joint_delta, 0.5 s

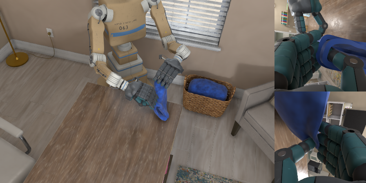R joints 57 30 58 72 -60 -48, 856 -204 951, 68 63 -38, 25 28 93, 1, tips 0 -25 177, 43 2 183, 14 2 183, -14 2 183, -43 2 183. L joints 57 6 71 61 -67 -27, 759 -83 974, 42 -85 -31, -38 15 -91, 2, tips 0 19 180, 43 -8 184, 14 -8 184, -14 -8 184, -43 -8 184. Torso joints 367. Camera 1728 -751 2145, -61 31 -73, 45 89 0

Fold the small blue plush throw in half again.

R494498514475516529499t500517494i500491495m500491495r500491495l500491495 L555525384614478393498t500474488i500512495m500512495r500512495l500512495
